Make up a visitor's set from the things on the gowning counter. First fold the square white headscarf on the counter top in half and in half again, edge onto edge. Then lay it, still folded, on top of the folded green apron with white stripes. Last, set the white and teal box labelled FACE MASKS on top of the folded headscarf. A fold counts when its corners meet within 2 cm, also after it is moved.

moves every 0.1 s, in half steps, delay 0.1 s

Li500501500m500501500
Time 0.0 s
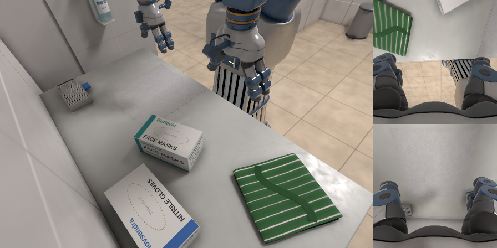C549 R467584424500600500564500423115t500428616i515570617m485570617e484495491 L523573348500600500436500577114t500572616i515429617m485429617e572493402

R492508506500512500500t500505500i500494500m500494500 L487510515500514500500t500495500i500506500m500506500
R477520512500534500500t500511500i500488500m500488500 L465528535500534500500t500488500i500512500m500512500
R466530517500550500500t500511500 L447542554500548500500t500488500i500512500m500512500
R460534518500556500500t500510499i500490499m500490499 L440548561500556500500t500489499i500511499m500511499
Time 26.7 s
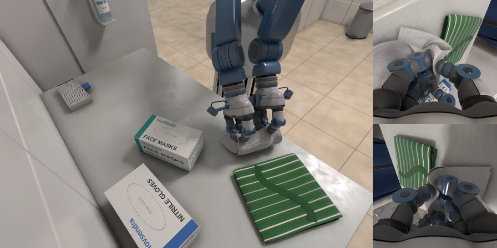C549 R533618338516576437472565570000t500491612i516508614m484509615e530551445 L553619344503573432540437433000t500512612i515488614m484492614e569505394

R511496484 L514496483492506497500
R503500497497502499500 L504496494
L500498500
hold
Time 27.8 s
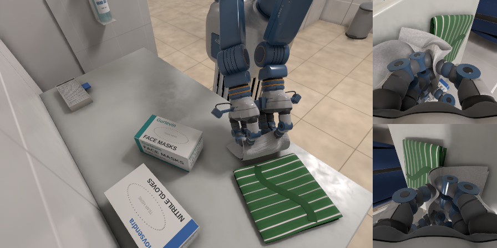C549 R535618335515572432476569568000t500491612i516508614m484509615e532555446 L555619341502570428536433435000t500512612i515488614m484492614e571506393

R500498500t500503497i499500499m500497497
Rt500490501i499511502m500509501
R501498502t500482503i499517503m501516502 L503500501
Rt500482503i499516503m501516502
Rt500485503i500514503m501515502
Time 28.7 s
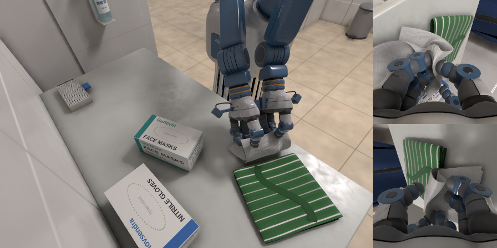C549 R535618335515572432476569568034t500471616i515527617m485527617e532554445 L556619341502570428536433435000t500512612i515488614m484492614e571506392

R498494505
R497490508
R499486513
R496472521
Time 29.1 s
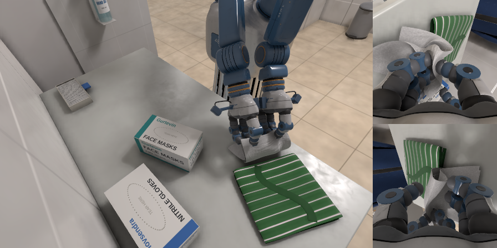C549 R535616337515572432476569568035t500470616i515528618m485528617e532550445 L556619341502570428536433435000t500512612i515488614m484492614e571506392

R494458531
R483452551503500501500
R474452570505498502500 L501498497501500502500
R466460582514492503500 L504494483506502504500
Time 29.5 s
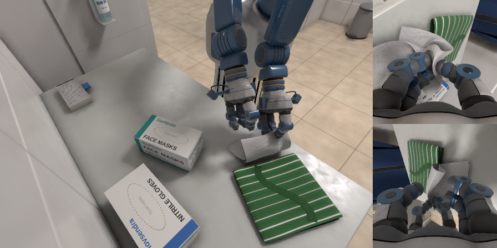C549 R532607345515572433476569568035t500470616i515528618m485528617e527531447 L556619341502570429536433435000t500512612i515488614m484492614e571506392

R461470589521488504500 L507488466511506506500
R457476591522486506500 L513486451519510509500
R452478591519488505500 L518488442524512509500
R450480590517490504500 L515492445527512508500e539500494
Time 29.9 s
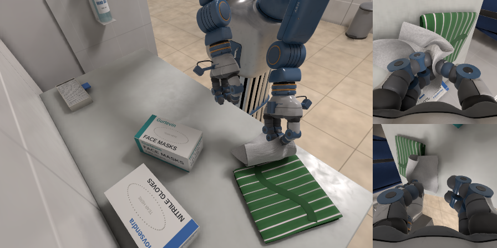C549 R523600364517581444467558574035t500470616i515528618m485528617e519512456 L558617332494577437536442426000t500512612i515488614m485492614e577504392

R448482590517490504500 L512498453532512508500
R443486588520486506500 L510502458532514508500
R439486586522484510500 L508504457532514508500
R437488585520484511500 L509508457533512505500
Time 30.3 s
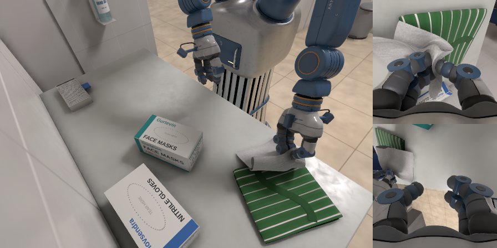C549 R511597384518588456458547578035t500470616i515528618m485528617e512500465 L561617322485589457530463412000t500512612i515488614m485492614e580506391

R436490583517484510500 L509510455530512504500
R436490583517486510500 L514514446528510503500e481584467
R436490583516486511500 L517518440524508500500e485606465
R436488583515484509500 L514518442517506499500
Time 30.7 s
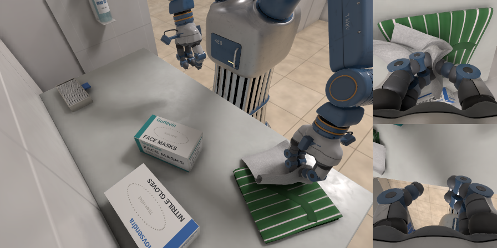C549 R498594402515594469446534577035t500470616i515528618m485528617e508493473 L563619310480596480524484404000t500512612i515488614m484492614e575519385

R436490583517486508500 L515516445510504498500
R436488583517486510500 L513508455501502497500
R438488582516486511500 L511506465
R438488582515486509500 L506502480497500499500
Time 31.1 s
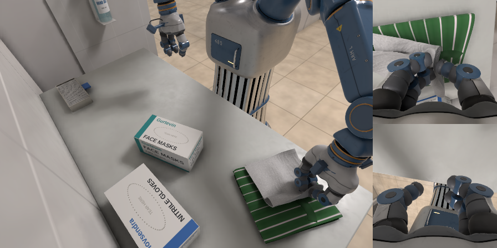C549 R484591420512598482436521574035t500470616i515528618m485528617e505488481 L566622300481597486521490403000t500512612i515488614m484492614e577541380

R438490582517486508500e480486533 L501502493
R441490576515486509500
R450490566512488508500
R473494538509494505500
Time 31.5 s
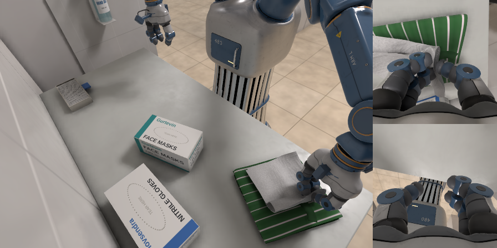C549 R471589437507600493427510568035t500470616i515528618m485528617e501484488 L567623298482597486521490403000t500512612i515488614m484492614e579546379

R492498512
hold
hold
L501500497496500500500t500491494m501508495
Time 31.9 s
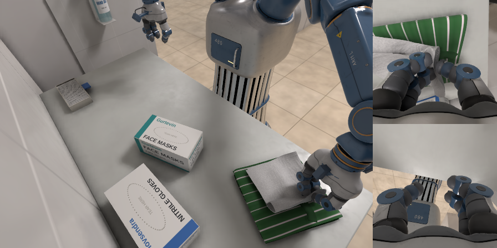C549 R468589440505600496426507567035t500470616i515528618m485528617e500484490 L567623298482597486521490403000t500512612i515488614m484492614e579546379

L501498497494498501500t500496497i501502498m501502497
L500498496494498501500t500507502i501493502m500491502
L501496493t500514503i501487503m500486502
L501496488496500500500t500516504i501486504m500483503
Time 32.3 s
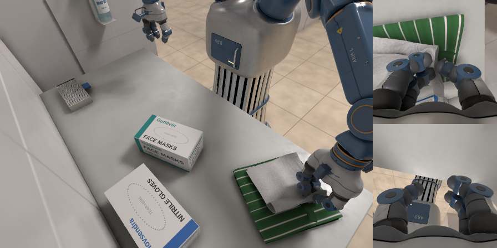C549 R468589440505600496426507567035t500470616i515528618m485528617e500484490 L567622297482597482522486403004t500514613i515486614m484489614e578543380

L504496485493498499500i500486503
L503494481488498499500t500506501i500489502
L505492481484496498500i500491502
L505488481486496497500i500494501
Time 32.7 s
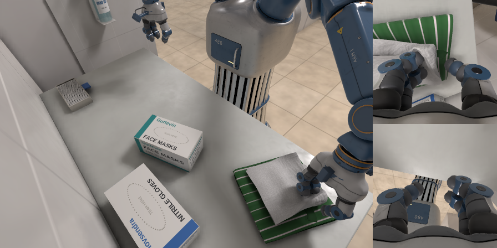C549 R468589440505600496426507567035t500470616i515528618m485528617e500484490 L567621294483595476523480405031t500528616i515473618m484475617e578543380

L504480483490498498500
L502466490495500498500i500499500
L502450499497500499500i500503499
L497434519i500505499
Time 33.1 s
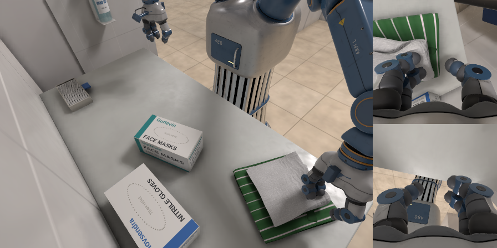C549 R468589440505600496426507567035t500470616i515528618m485528617e500484490 L568616291485594470524473407034t500528616i515469618m484474617e577539380

L494428536i500505499
L494452527
hold
L502502499
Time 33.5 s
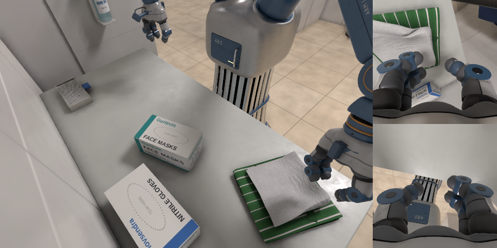C549 R468589440505600495426507567035t500470616i515528618m485528617e500484490 L567604296485594469524473407032t500528616i515473617m484474617e574524384

hold
hold
hold
L501498502
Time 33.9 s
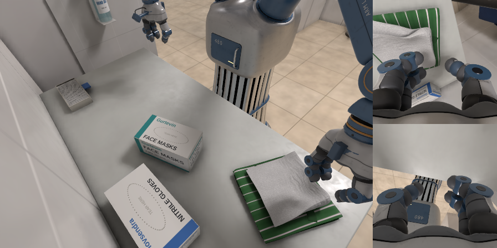C549 R468589440505600496426507567035t500470616i515528618m485528617e500484490 L567604296485594469524473407031t500528616i515473617m484474617e574524384

L500498500
hold
hold
hold
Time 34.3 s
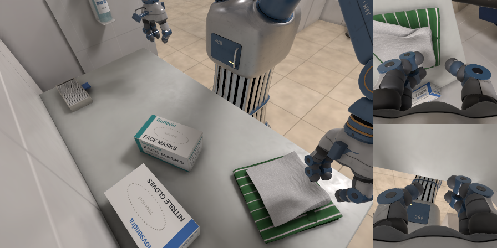C549 R468589440505600496426507567035t500470616i515528618m485528617e500484490 L567604296485594469524473407031t500528616i515473617m484474617e574523384

hold
L492502517508464503500t500506500i500494500m500494500
L485504535516428506500t500512500i500489500m500488500
L481504541518414507500i500489500
L485506540520414506500
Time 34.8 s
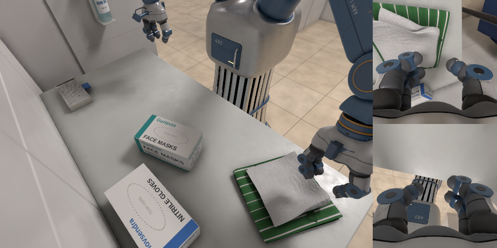C549 R469589440505600496426507567035t500470616i515528618m485528617e500484490 L565604299490595472548479415039t500532616i515470617m484470617e568522386

L486506537521414508500
R502498499 L484506538519414509500
L485506540518414507500
L485504540520414506500
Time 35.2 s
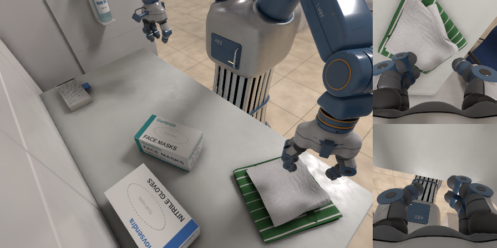C549 R469589440505600496426507567035t500470616i515528618m485528617e500484490 L562606307499599483592494460054t500539616i515463617m484462617e559525389

L484506538521416508500
L487506534518420507500
L492504521511450504500
L498500510
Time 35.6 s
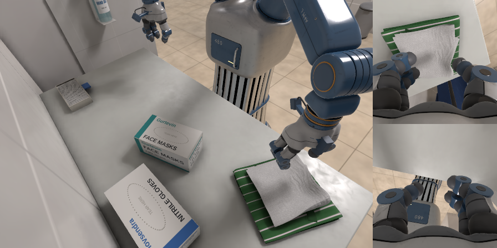C549 R468589440505600496426507567035t500470616i515528618m485528617e501484490 L558607316500600498598500522055t500540616i515462617m484462617e555528390

hold
L500498500500500500500
hold
hold
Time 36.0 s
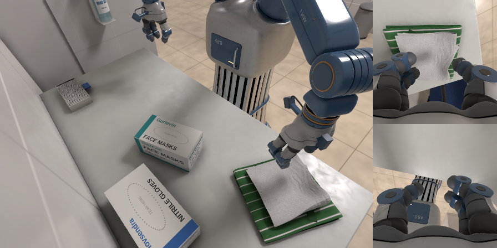C549 R468589440505600496426507567035t500470616i515528618m485528617e501484490 L558607317500600500596500529055t500540616i515462617m484462617e555528390

hold
hold
L502500499
L502502499
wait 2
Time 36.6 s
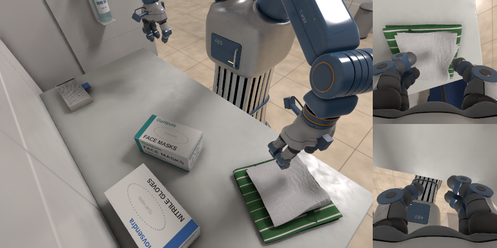C549 R468589440505600496426507567035t500470616i515528618m485528617e501484490 L558607316500600500596500529055t500540616i515462617m484462617e555529390

hold
L492520482496502500500t500495500i500504500m500505500
L485542465493504499500t500496499i500504499m500504499
L485554461493504499500t500499500i500502500m500502500
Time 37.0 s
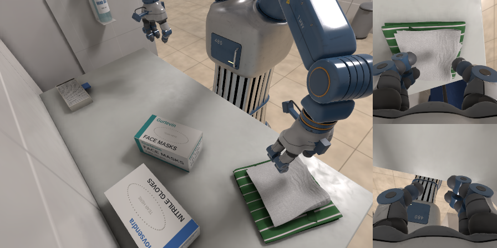C549 R468589440505600495426507567035t500470616i515528618m485528617e501484490 L557610314500600498596501528052t500538616i515463617m484463617e555531389

L486554467493504499500t500498500i500502500m500502500
L492546482t500492498i500506499m500506499
L497538493t500499500i500501500m500501500
L499530498t500494499i500506499m500506499
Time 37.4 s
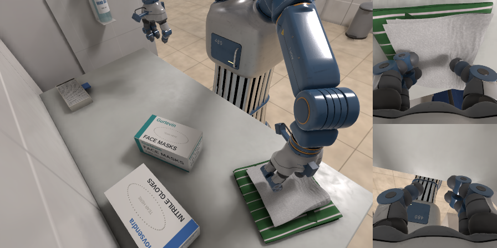C549 R468589440505600496426507567035t500470616i515528618m485528617e501484490 L554621308501600494597500526044t500534615i515467617m484467617e559544385

L500522500t500502502i500499501m500499501
L500512500t500502501
hold
hold
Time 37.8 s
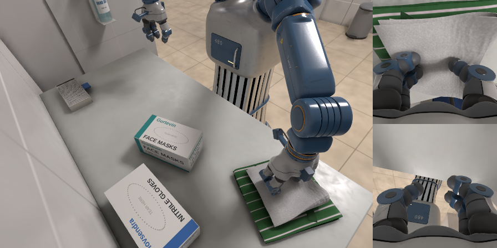C549 R468589440505600496426507567035t500470616i515528618m485528617e501484490 L554625308501600494597501526043t500534616i515469617m484468617e560549385

Li500497501
hold
Lt500502501i500496501
hold
Li500495501
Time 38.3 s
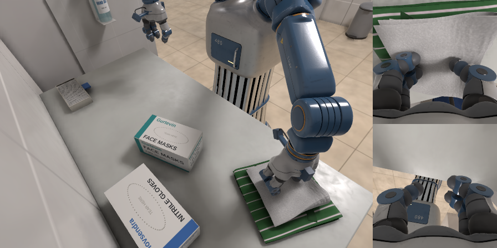C549 R468589440505600496426507567035t500470616i515528618m485528617e500484490 L554625308501600494597501526044t500535616i515469617m484467618e561549385

hold
Lt500501500i500495501
L502502499500502500500i500495501
L505504498501506502500
L507504495501512502500i500494502
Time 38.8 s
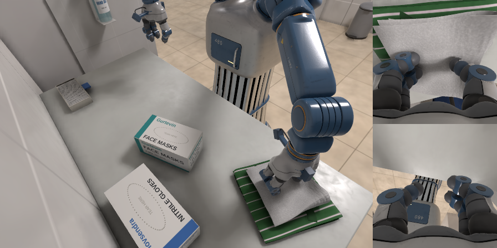C549 R468589440505600496426507567035t500470616i515528618m485528617e501484490 L554625308500600494597501525045t500535616i515468617m484467618e561549385

L510504493500516500500
L513504490500518500500
L515504489500518500500i499497501
L513504490500516500500
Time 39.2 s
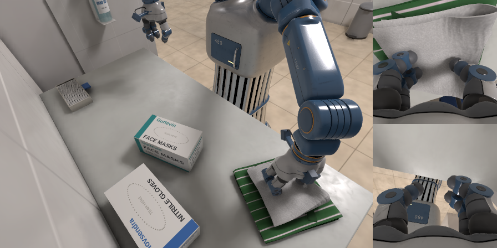C549 R468589440505600496426507567035t500470616i515528618m485528617e501484490 L556625306498600495599502513047t500535616i517463618m484467618e564550383

L512504493499516498500t500501500i497501500
L510506493499512498500
L508506494499508498500i497504500
L507504495499506498500i497505499
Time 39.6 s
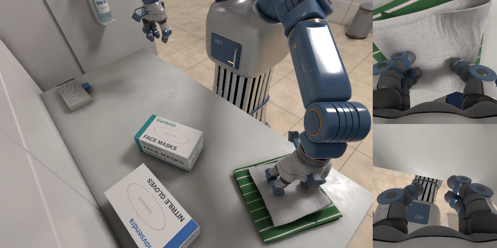C549 R468589440505600496426507567035t500470616i515528618m485528617e501484490 L557625305498600495600502503048t500535616i516461618m484467618e568553382

Li497506499
Li498506499
L504504500i498506499
Li499505499
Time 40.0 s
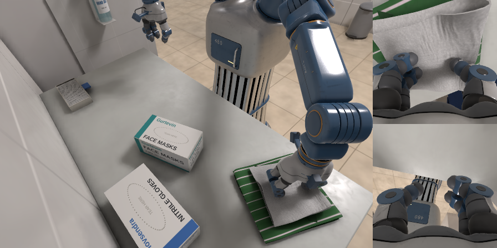C549 R468589440505600496426507567035t500470616i515528618m485528617e501484490 L557625304498600495600502501046t500535616i514465618m484467618e569554382

hold
Li500503499
hold
L505504502i501501500
L508502503i501500500
